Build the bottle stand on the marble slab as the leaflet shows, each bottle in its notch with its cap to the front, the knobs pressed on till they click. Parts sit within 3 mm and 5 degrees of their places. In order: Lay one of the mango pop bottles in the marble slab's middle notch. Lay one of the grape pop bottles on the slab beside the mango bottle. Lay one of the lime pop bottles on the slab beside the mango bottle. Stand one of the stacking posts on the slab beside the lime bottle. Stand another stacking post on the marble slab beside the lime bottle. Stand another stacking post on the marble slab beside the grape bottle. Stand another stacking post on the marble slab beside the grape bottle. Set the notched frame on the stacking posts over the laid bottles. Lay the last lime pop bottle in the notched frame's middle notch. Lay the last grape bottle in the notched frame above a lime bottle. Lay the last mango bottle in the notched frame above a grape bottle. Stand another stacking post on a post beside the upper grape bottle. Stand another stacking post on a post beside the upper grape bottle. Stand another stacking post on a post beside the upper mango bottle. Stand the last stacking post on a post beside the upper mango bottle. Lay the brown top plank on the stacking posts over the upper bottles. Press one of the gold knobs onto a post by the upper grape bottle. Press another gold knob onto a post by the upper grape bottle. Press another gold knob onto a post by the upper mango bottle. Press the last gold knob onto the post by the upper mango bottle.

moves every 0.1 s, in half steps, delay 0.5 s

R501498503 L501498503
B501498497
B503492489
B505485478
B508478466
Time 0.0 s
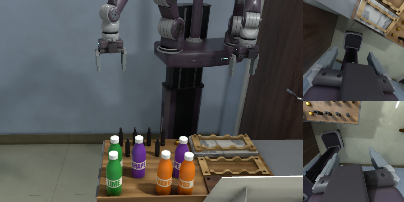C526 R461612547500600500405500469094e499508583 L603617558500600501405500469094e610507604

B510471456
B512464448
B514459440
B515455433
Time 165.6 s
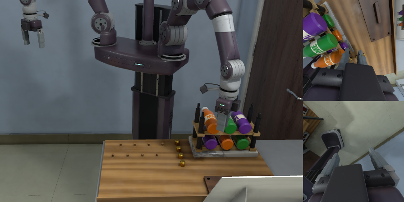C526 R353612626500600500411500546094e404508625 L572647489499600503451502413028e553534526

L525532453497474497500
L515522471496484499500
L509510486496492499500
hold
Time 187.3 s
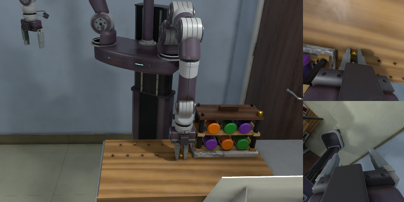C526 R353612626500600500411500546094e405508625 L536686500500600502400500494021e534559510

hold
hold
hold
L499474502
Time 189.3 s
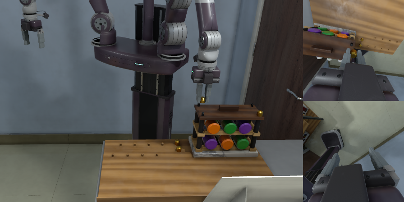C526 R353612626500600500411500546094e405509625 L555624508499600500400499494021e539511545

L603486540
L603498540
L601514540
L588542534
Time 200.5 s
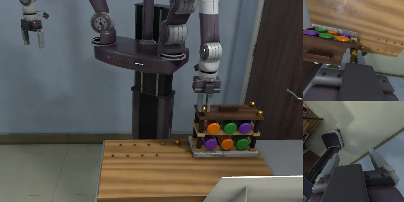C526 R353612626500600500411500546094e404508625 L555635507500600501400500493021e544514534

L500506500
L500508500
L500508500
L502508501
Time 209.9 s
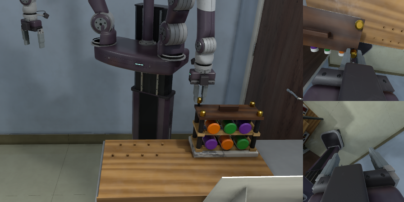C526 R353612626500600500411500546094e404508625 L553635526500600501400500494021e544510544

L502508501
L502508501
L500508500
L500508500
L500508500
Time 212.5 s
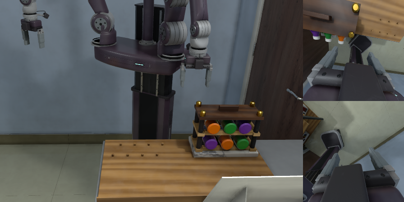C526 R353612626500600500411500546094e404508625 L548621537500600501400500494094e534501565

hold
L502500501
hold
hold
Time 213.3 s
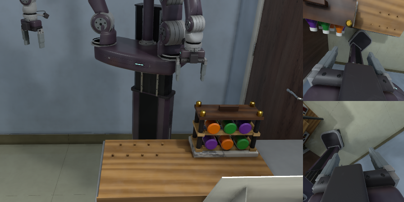C526 R353612626500600500411500546094e404508625 L544619544500600501400500494094e529501575

hold
hold
hold
hold
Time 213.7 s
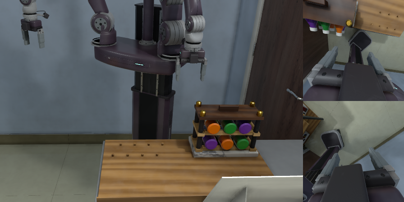C526 R353612626500600500411500546094e404508625 L544619544500600501400500494094e529501575

hold
hold
hold
hold
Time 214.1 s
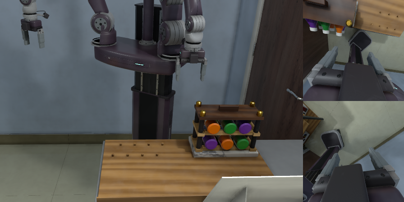C526 R353612626500600500411500546094e404508625 L544619544500600501400500494094e529501575

done
